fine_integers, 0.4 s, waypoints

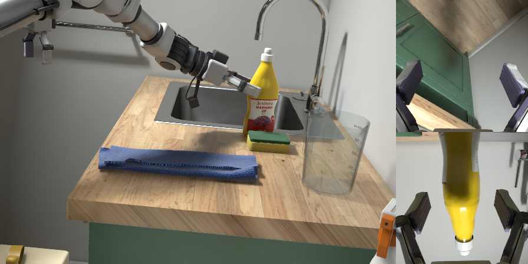R 861 -292 126, 78 -53 -34, 56 83 0, 82. L 564 249 107, 0 0 -100, 0 100 0, 96. Camera -123 -1124 412, 66 68 -31, 73 -68 9
86057,-29177,12575,5715,18570,-4025,8167,56380,24879,10699,3,-31389,-14,9600

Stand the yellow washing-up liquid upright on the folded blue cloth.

88388,-30772,12575,5649,18542,-4006,8166,56328,24894,10730,3,-31385,-36,9600
